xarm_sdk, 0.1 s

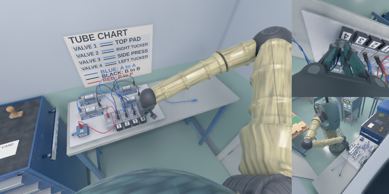R 612 -165 92, 40 1 -92, -4 100 0, 13. Base. Head -18 47. Camera 123 -25 763, 65 -21 -73, -31 -95 0
arm.set_servo_cartesian([612.5, -165.3, 92.3, -179.8, 23.3, -177.9])
arm.set_gripper_position(95)
base.move(0.0, 0.0, 0.0)
head.move(-18.0, 47.0)

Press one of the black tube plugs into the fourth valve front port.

arm.set_servo_cartesian([612.6, -166.6, 78.6, -179.8, 21.8, -177.9])
arm.set_gripper_position(0)
